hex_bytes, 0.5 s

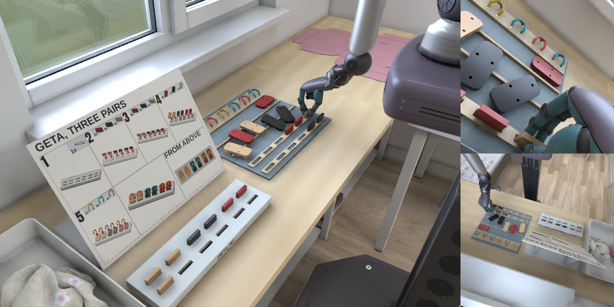R 257 671 1094, -4 100 3, -79 -5 61, 3, tips 15 37 124, 24 55 126, 6 55 126, -10 40 60, -21 40 54. Base. Camera 703, 0 61 79, 100 0 0

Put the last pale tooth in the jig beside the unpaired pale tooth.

9288035B77C98307F5FFF80080080080080080080080080080180C7F27F58117DF800800800
